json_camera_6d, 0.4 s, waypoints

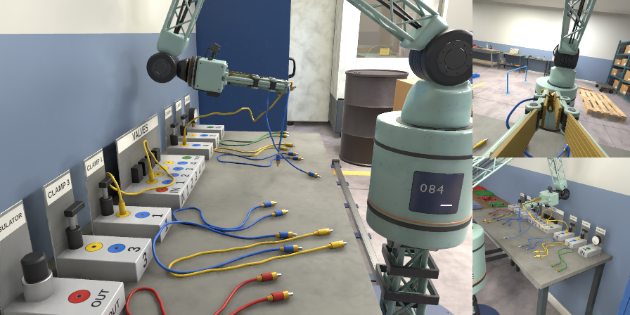R 126 -209 1113, 99 15 6, 1 31 -95, 12. Camera 1249, -1 -95 -31
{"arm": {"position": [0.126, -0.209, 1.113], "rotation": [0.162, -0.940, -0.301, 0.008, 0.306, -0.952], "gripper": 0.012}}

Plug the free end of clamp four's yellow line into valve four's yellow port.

{"arm": {"position": [0.126, -0.209, 1.113], "rotation": [0.161, -0.940, -0.300, 0.008, 0.305, -0.952], "gripper": 0.000}}
